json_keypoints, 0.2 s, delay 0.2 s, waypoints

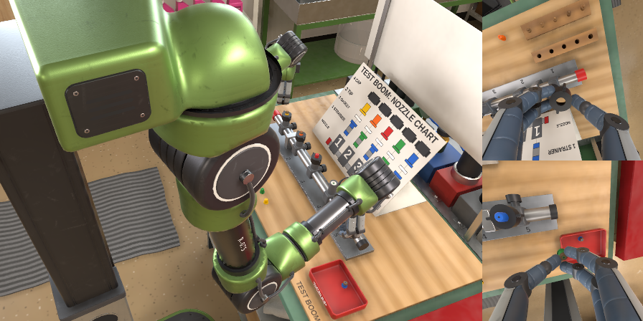R 492 -128 1014, -3 -15 -99, -18 -97 15, 0, tips 0 -10 145, 12 11 147, -12 2 144. L 628 394 1045, 0 0 -100, 54 84 0, 22, tips 0 19 145, 12 -20 146, -12 -20 146. Base. Camera -74 -560 1904, 35 61 -70, 88 -47 3
{"right": {"points": [495.8, -109.7, 1132.7, 493.9, -118.0, 1012.5, 490.2, -137.4, 1015.6], "thumb": [0.0, -10.4, 144.6], "index": [11.5, 10.9, 147.0], "middle": [-11.5, 2.3, 143.7]}, "left": {"points": [627.6, 393.5, 1164.7, 639.0, 411.7, 1044.7, 616.1, 376.1, 1044.6], "thumb": [0.0, 19.3, 144.9], "index": [11.5, -19.9, 146.5], "middle": [-11.5, -20.4, 146.2]}, "base": [0.0, 0.0, 0.000]}

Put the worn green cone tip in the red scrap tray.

{"right": {"points": [470.4, -152.0, 1097.6, 469.1, -160.9, 977.6, 467.8, -180.6, 980.7], "thumb": [0.0, -4.7, 142.0], "index": [11.5, 0.8, 142.9], "middle": [-11.5, 2.9, 144.0]}, "left": {"points": [627.1, 392.9, 1165.4, 634.1, 405.2, 1045.4, 618.9, 381.8, 1045.4], "thumb": [0.0, -4.8, 134.8], "index": [11.5, 2.0, 137.5], "middle": [-11.5, 0.2, 138.4]}}
